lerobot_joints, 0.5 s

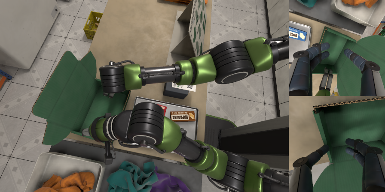R joints -21 56 36 -37 -94 -61, 760 -26 101, 26 9 -96, 5 99 10, 37, tips 0 -26 145, 12 28 147, -12 28 147. L joints -9 29 98 -21 -73 -159, 712 176 205, 30 7 -95, 91 27 30, 33, tips 0 26 145, 12 -24 147, -12 -25 147. Torso joints 588. Base. Camera 590 201 727, 3 -34 -94, -97 -24 5
{"right_j1.pos": -21.3, "right_j2.pos": 55.7, "right_j3.pos": 35.6, "right_j4.pos": -36.5, "right_j5.pos": -94.2, "right_j6.pos": -61.4, "right_grip.pos": 30, "right_thumb_x.pos": 0.0, "right_thumb_y.pos": -26.4, "right_thumb_z.pos": 145.0, "right_index_x.pos": 11.5, "right_index_y.pos": 28.2, "right_index_z.pos": 146.6, "right_middle_x.pos": -11.5, "right_middle_y.pos": 27.8, "right_middle_z.pos": 146.7, "left_j1.pos": -8.9, "left_j2.pos": 28.8, "left_j3.pos": 98.0, "left_j4.pos": -21.3, "left_j5.pos": -72.8, "left_j6.pos": -158.6, "left_grip.pos": 26, "left_thumb_x.pos": 0.0, "left_thumb_y.pos": 25.6, "left_thumb_z.pos": 145.4, "left_index_x.pos": 11.5, "left_index_y.pos": -24.4, "left_index_z.pos": 146.5, "left_middle_x.pos": -11.5, "left_middle_y.pos": -24.8, "left_middle_z.pos": 147.0, "t1.pos": 588.3, "forward.pos": 0.0, "left.pos": 0.0, "turn_left.pos": 0.0}

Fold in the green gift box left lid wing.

{"right_j1.pos": -20.6, "right_j2.pos": 56.0, "right_j3.pos": 31.0, "right_j4.pos": -34.1, "right_j5.pos": -90.1, "right_j6.pos": -59.9, "right_grip.pos": 42, "right_thumb_x.pos": 0.0, "right_thumb_y.pos": -43.0, "right_thumb_z.pos": 149.6, "right_index_x.pos": 11.5, "right_index_y.pos": 28.4, "right_index_z.pos": 146.5, "right_middle_x.pos": -11.5, "right_middle_y.pos": 28.2, "right_middle_z.pos": 146.0, "left_j1.pos": -4.3, "left_j2.pos": 37.2, "left_j3.pos": 85.9, "left_j4.pos": -17.9, "left_j5.pos": -67.4, "left_j6.pos": -161.8, "left_grip.pos": 27, "left_thumb_x.pos": 0.0, "left_thumb_y.pos": 25.5, "left_thumb_z.pos": 145.4, "left_index_x.pos": 11.5, "left_index_y.pos": -23.9, "left_index_z.pos": 146.5, "left_middle_x.pos": -11.5, "left_middle_y.pos": -24.4, "left_middle_z.pos": 146.9, "t1.pos": 586.6, "forward.pos": -0.1, "left.pos": 0.0, "turn_left.pos": 0.0}
